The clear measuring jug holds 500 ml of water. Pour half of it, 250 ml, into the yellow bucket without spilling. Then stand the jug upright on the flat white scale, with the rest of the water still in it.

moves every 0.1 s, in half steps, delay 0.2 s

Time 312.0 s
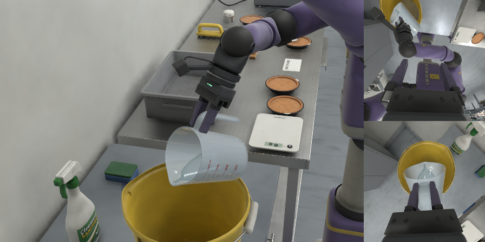C533 R502629444455584471446500584022e554601504 L522564473500600500529500596068e542543428

hold
hold
hold
hold
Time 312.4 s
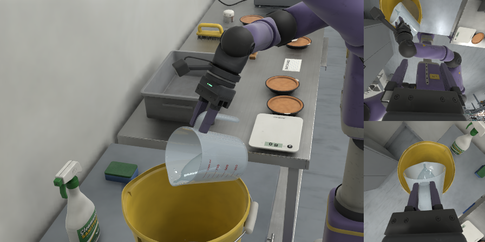C533 R502629444455584471446500584022e554601504 L522564473500600500529500596068e542543428

hold
hold
hold
hold
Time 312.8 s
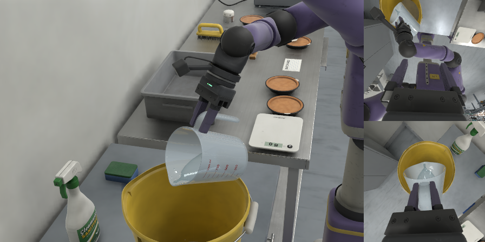C533 R502629444455584471446500584022e554601504 L522564473500600500529500596068e542543428

hold
hold
hold
hold
